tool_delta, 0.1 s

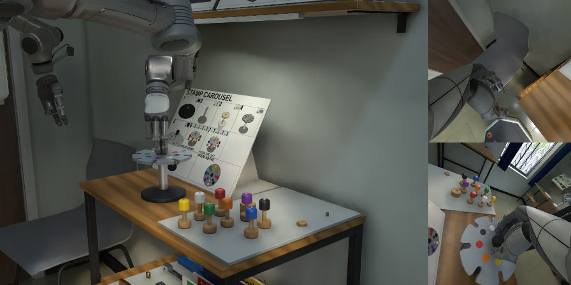R -146 296 1264, -1 100 1, -1 1 -100, 36, tips 14 25 134, 26 77 136, 7 77 136, -11 43 71. L -469 238 1435, 37 86 -34, 37 -47 -80, 49, tips 13 -18 134, 26 -84 136, 7 -84 136, -11 -43 72. Base. Camera 1238, 0 22 98, 100 1 0

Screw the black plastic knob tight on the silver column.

R500499500499501445501t500500500i500500500m500500500r500500500 L500500500500500500499t500500500i501500500m500500500r500500500 B500500500
